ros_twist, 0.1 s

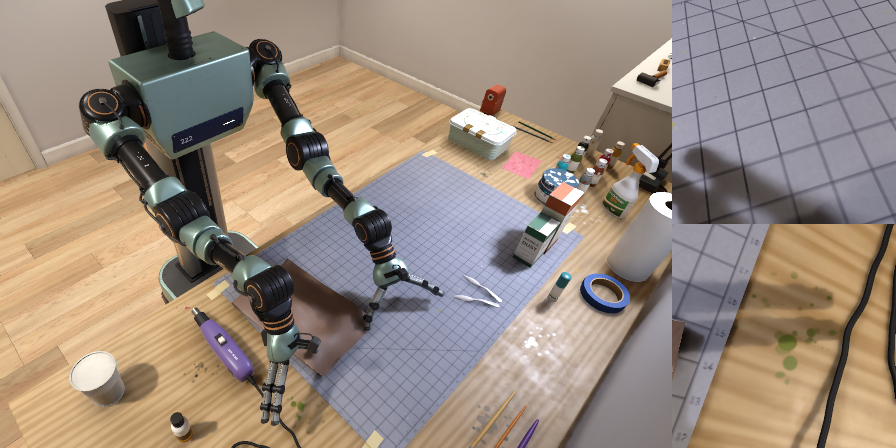R 782 -258 41, 43 -13 -89, 36 -89 30, 126, tips 0 -103 126, 12 102 128, -12 101 129. L 819 69 12, 67 -12 -73, -31 -94 -13, 126, tips 0 102 125, 12 -102 129, -12 -102 129. Camera 1114 -515 916, -49 52 -70, 70 71 4

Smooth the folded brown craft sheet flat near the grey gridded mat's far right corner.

right_twist: {linear: {x: -0.003, y: -0.004, z: -0.008}, angular: {x: 0.00, y: 0.00, z: 0.00}}
right_gripper: {position: 0.126}
right_thumb: {thumb_x: 0.000, thumb_y: 0.000, thumb_z: 0.000}
right_index: {index_x: 0.000, index_y: 0.000, index_z: 0.000}
right_middle: {middle_x: 0.000, middle_y: 0.000, middle_z: 0.000}
left_twist: {linear: {x: 0.000, y: 0.000, z: 0.000}, angular: {x: 0.00, y: 0.00, z: 0.00}}
left_gripper: {position: 0.126}
left_thumb: {thumb_x: 0.000, thumb_y: 0.000, thumb_z: 0.000}
left_index: {index_x: 0.000, index_y: 0.000, index_z: 0.000}
left_middle: {middle_x: 0.000, middle_y: 0.000, middle_z: 0.000}
